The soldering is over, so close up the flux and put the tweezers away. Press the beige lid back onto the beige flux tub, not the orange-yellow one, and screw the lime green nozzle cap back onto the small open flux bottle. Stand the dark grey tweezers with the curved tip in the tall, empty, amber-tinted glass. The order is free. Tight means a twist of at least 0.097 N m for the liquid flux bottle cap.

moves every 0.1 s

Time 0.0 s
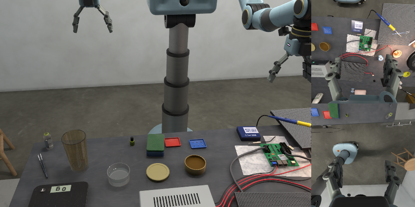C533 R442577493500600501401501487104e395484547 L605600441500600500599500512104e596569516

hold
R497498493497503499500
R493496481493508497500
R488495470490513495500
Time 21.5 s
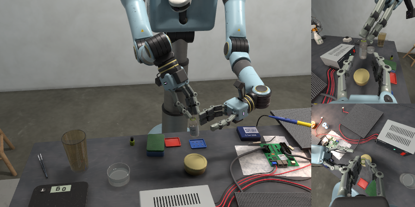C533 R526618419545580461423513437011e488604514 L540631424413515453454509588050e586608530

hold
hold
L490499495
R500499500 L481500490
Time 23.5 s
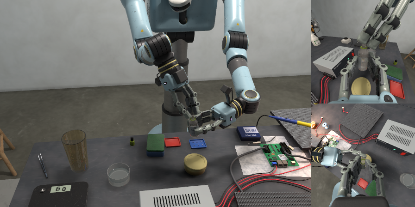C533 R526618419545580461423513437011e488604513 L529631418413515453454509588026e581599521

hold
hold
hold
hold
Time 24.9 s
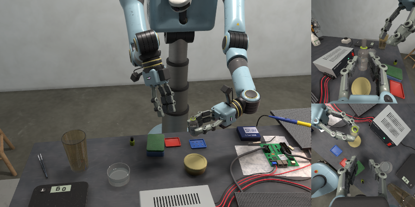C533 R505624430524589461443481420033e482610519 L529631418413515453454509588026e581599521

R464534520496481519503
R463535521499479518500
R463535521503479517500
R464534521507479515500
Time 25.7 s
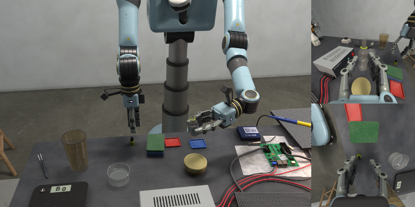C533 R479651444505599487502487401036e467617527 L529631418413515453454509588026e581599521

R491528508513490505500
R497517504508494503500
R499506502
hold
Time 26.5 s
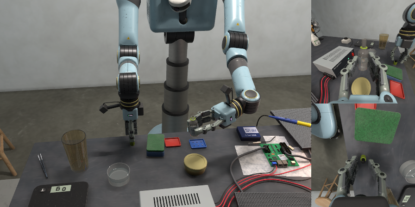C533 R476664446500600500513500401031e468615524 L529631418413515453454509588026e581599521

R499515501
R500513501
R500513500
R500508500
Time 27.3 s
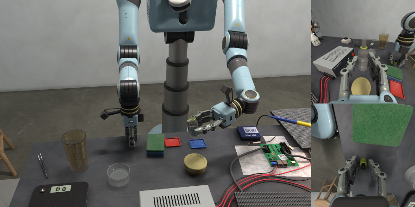C533 R476670446500600499513499401026e468616525 L529631418413515453454509588026e581599521

R500499500500500500500
R500499500
hold
hold
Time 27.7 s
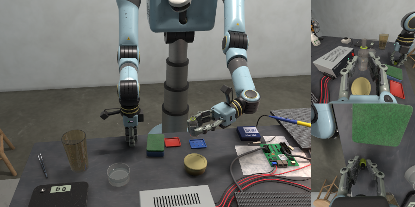C533 R476670446500600500513500401016e468616525 L529631418413515453454509588026e581599521

hold
hold
R501482499498499500500
R504466497495496499500
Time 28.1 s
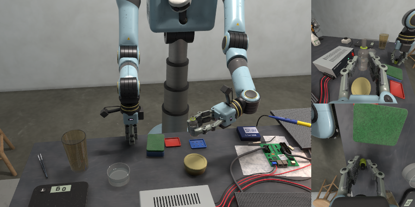C533 R476665445500600497514497401016e468616526 L528632418413515453454509588026e581599521

R510460492490489499500
R514466488487485499500
R511478490490489499500
hold
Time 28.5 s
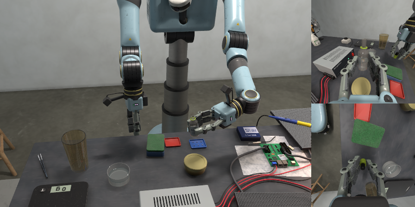C533 R481653442503599484529484406016e470617528 L529631418413515453454509588026e581599521

hold
hold
hold
hold
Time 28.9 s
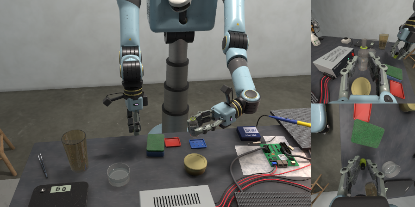C533 R481653442503599484529483406016e470618528 L529631418413515453454509588026e581599521

R510486491493492500500
R520473482486483501500
R527465478484479502500
R530464477486478502500
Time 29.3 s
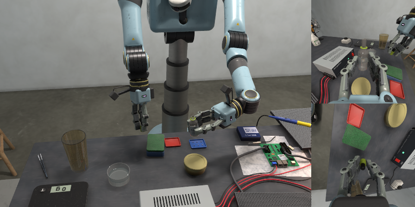C533 R487645436507595470546471416016e474617528 L529631418413515453454509588026e581599521

R532462475489477502500
R533460474493475503500
R533460475499474504500
R532461476504475504500
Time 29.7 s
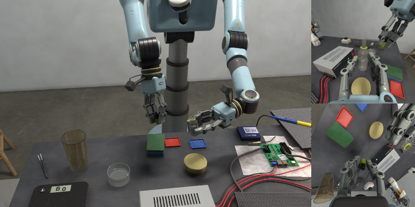C533 R503627424515593466576467444016e482609518 L529631418413515453454509588026e581599521

R531463479508476504500
R530465481511477503500
R531468485513477503500
R532472490513479502500
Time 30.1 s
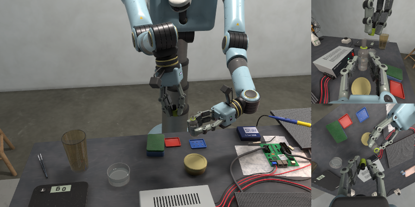C533 R514615417518597485591478466016e488586499 L529631418413515453453509588026e581599521

R532483500510484501500
R529493507507490501500
R519500508503495500500
hold
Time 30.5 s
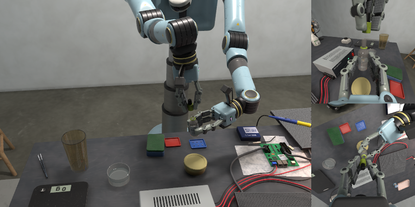C533 R526611419517598499596483480016e494570494 L529631418413515453454509588026e581599521

hold
hold
hold
hold
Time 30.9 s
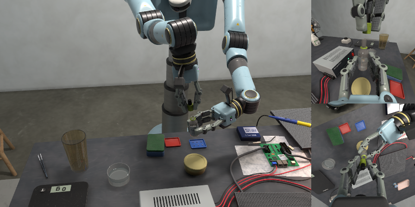C533 R526611419518598499596482480016e494571494 L529631418413515453454509588026e581599521

hold
hold
R501500501
hold
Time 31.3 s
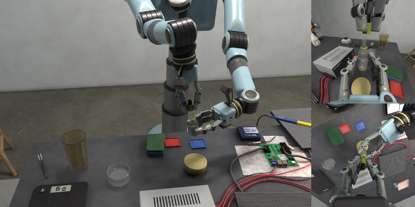C533 R526611419518598499596482479016e494571494 L529631418413515453454509588026e581599521

hold
hold
R501501498
R502503497
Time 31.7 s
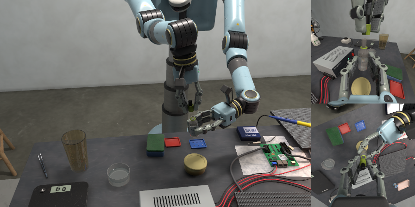C533 R526611418518598499596482479016e494570494 L529631418413515453454509588026e581599521

R502505497
R501506499
R501507500
R502508500
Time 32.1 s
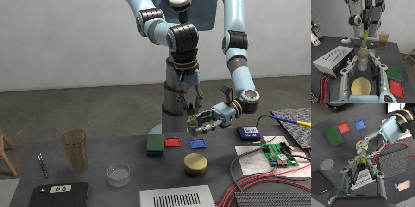C533 R527614417518598499596482479016e494569494 L529631418413515453454509588026e581599521

R502511501
R502511501
R501507501
hold
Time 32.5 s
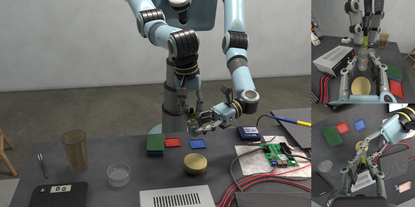C533 R527617418518598499596482480016e494570494 L529632418413515453454509588026e581599521

hold
R500502500504521500500
R500502500507543500500
R500502500509553500500
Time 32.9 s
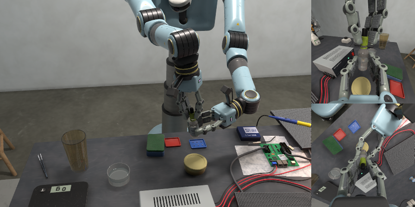C533 R527617417517598499586484452016e494569494 L529632418413515453453508588026e581599521

R500502501509554500500
R500502501509554500500
R500502500509554500500
R501502500509554500500
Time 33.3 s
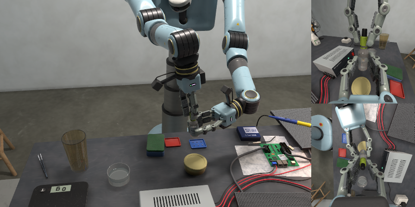C533 R527618418517599499528494404016e494569494 L529632418413515453453508588026e581599521

R500502500508554500500
R500501500508554500500
R500501500509555499500 L499498501
R500501500509555499500
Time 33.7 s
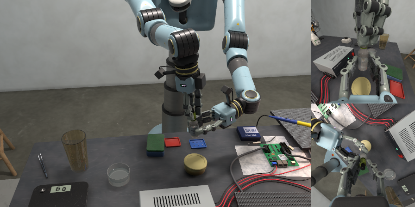C533 R527618418517598499445509417016e494569494 L529632418413515453453508588026e581599521

R500501500509554500500
R500501500509554500500
R500501500509554500500
R500501500509554500500
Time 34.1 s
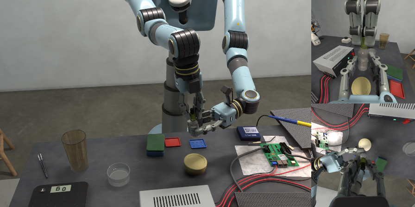C533 R527618418517599500403516480016e494568494 L529632418413515453453508588026e581599521

R500501500508555500500
R500501500508555500500
R500501500509554500500
R500501500509554499500
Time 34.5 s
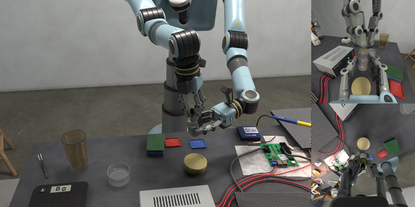C533 R528618418517599500418514555016e494568494 L529632418413515453453508588026e581599521

R500500499509554499500
R500500500509554500500
R500500500509554500500
R500501500508555500500
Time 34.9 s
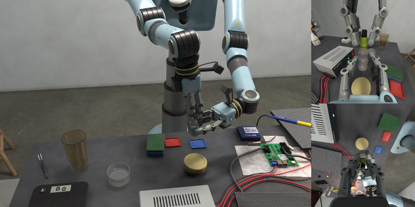C533 R528618418517598500480503598016e494568493 L529632418413515453453508588026e581599521

R499501500509555500500
R499500500509554500500
R500500499508551500500
R500500500505534500500
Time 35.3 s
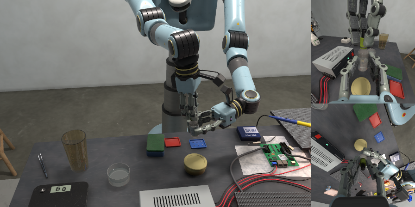C533 R528618418518598500550491586016e494568494 L528632418413515453454508588026e581598521

hold
hold
hold
L501499501499499500520
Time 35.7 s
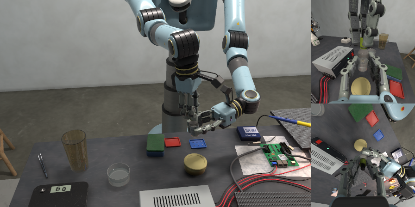C533 R528618418518598500554490584016e494569494 L528632418413515453454508588025e581598521

hold
hold
R500499500
hold
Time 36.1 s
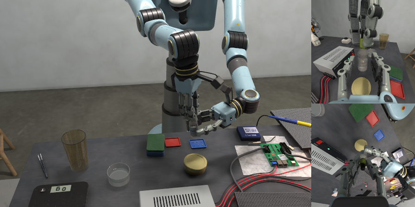C533 R527618418517598500554491583016e494569494 L529631418413515453453509588045e581599522

hold
hold
hold
R484500494499501500500 L510498505500500500505
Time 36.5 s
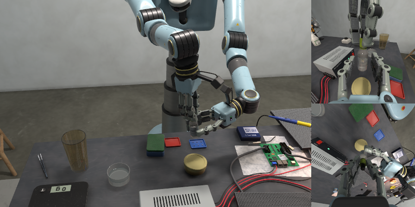C533 R527618417518598499554491583016e494569494 L529631418413515453453509588045e581599522

R468500489497503500500 L520496510500500500510
R458494491494506499500 L523496512
R458488499492509500500 L519495512
R454484505490511501500 L520495513500501500505
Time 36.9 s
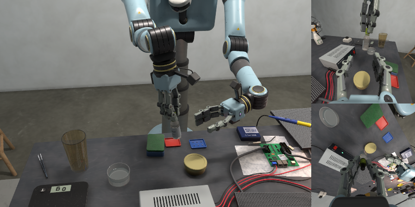C533 R510615414518598488563498578016e486579495 L538630423413515452453509588057e584606528

R450482509489512502500 L522495513
R447483512489512503500 L519497511
R444486513490512504500 L509498506499500501500
R443491513492512504500
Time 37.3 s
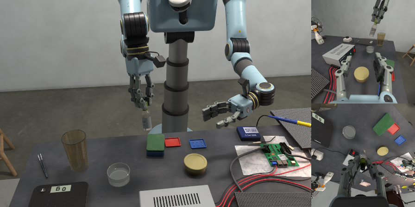C533 R491609418512595472573511567016e476594503 L544629427413515453454509588060e588610532

R442496513493513503500
R442499513494513502500
R441499514495512502500 L500499500
R442499514497512502500
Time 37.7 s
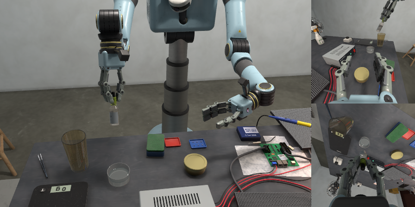C533 R464607424502592461584520550016e459602509 L544629426413514453454509588060e588610532

R442500515499512501500
R442500515501512500500
R442500515503511500500
R443503515505511500500
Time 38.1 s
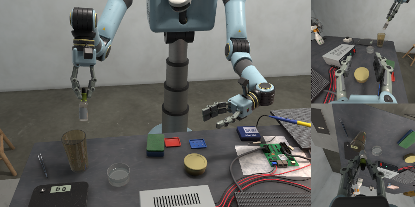C533 R440608430495593463591519536016e438601515 L544629426413515453454509588060e588610532

R444508515506511499500
R447515515508512498500
R450524515509512497500
R456533514510511496500
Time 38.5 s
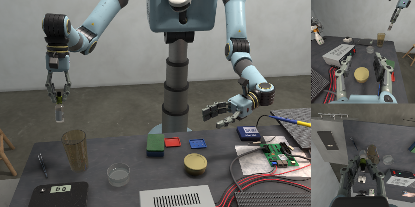C533 R421614435493596473596513524016e422596520 L544629426413515453454509588060e588610532

R461540513511511496500
R465543511511511496500
R469545510512511495500
R474545509511510496500
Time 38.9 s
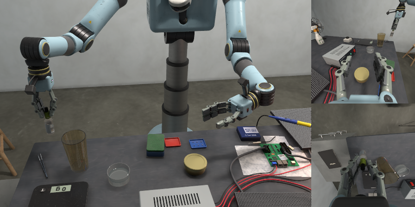C533 R404635440499600494600502507016e419593521 L544629426413515453454509588060e588610532

R481542508509508497500
R488535505505505499500
R495526502
R499519500
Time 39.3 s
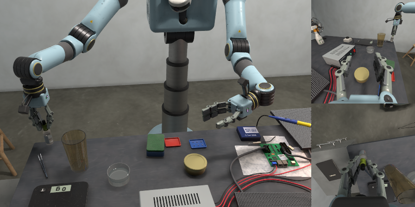C533 R399648442501600500600499501016e422592517 L544629426413515453454509588060e588610532

R501514500
R501510500
R501508500
R501505500
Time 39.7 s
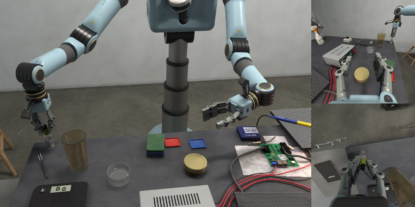C533 R399652441500600500600500501016e423593517 L544629426413515453454509588060e588610532

hold
hold
R500503500500500499518
hold
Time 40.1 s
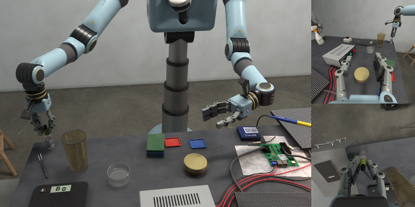C533 R399653441500600500600500501019e423593517 L544629426413514453454509588060e588610532

hold
hold
hold
hold
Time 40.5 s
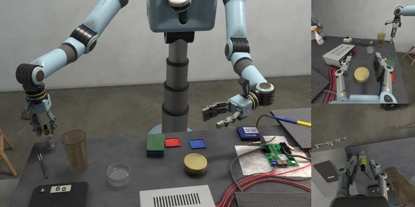C533 R399653441501600500600499501034e423593517 L544629426413515453454509588060e588610532

hold
R500480500500500501497 L499480496
R500461500500498501494 L498459491
R500454497497491501500 L497447488
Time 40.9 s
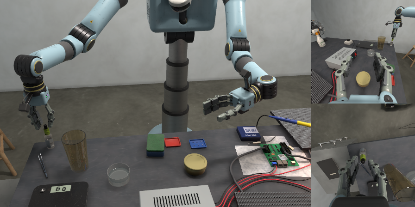C533 R399643441500600499600500504028e422593518 L543618424413515453454509588060e587609531

R501460495495482502500 L497450489
R501469492493472505500 L496450489
R501477490492465507500 L497450489
R502483489492462508500 L497450489
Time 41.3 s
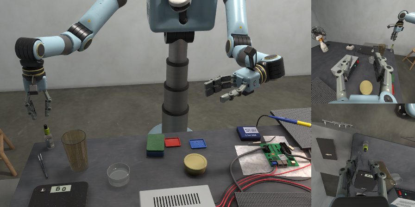C533 R400632438494599487589511544028e418592521 L542598419413515453454509588060e587604525

R502485488493461509497 L497449489
R502485486494461511500 L497450489
R503485486495462512497 L497449488
R504486485497462512500 L497450488
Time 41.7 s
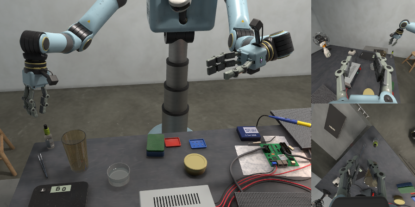C533 R401625432489596475550527582024e417593522 L541577414413515453454509588060e586595518

R504487485498461512500 L497453490
R503488484499461513500 L499470494
R503488485500462514500
R504488484501462514500
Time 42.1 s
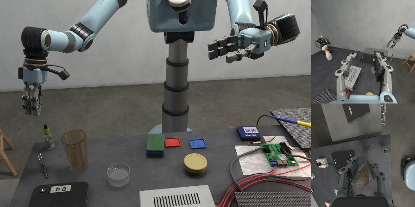C533 R402621425487594467493532594024e419592519 L540567412413515453454509588060e586587513

R505488484502462514503
R505488484504462513503
R504489484505462513503
R505489484505461513495
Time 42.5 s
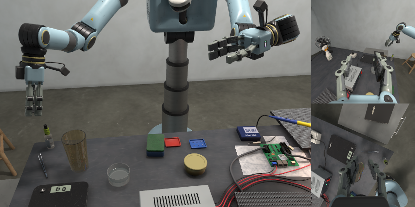C533 R404616418488593466439521577027e424589513 L540567412413515453454509588060e586588513

R505489485505461512500
R505488485505461512500
R504488485505461511500
R505488484505461511500
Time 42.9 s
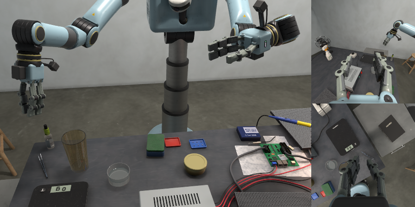C533 R406612412492594467405503532022e428582506 L540567412413515453454509588060e586588513

R505489485505461510500
R505488485505461510500
R505488485504461510500
R505488485504460509500
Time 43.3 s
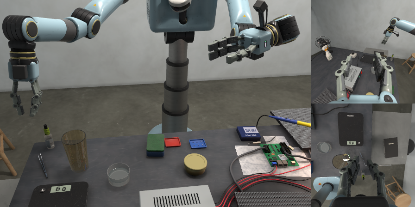C533 R408608406496595469402490484022e433571498 L540567412413515453454509588060e586588513

R505489486503463508500
R504492491502476505500
L500499501
hold
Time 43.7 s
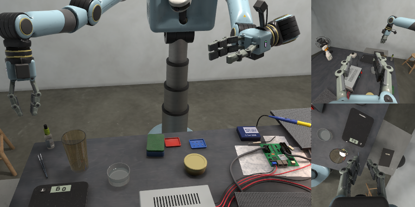C533 R409605402499596472415485450022e436558493 L540567412413515453454509588060e586588513

hold
R500499500499500500500
hold
hold
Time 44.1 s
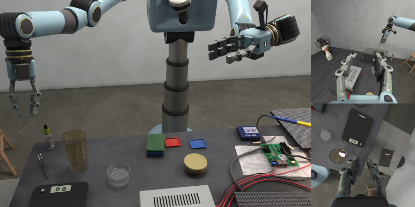C533 R409605402499596471415484450022e436559493 L540567412413515453454509588060e586588513

L500499501
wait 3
R500502501e500502499 L500502501e500503500
R500507501e500507499 L500507500e500508500
R500513500e500515499 L500513500e500515499
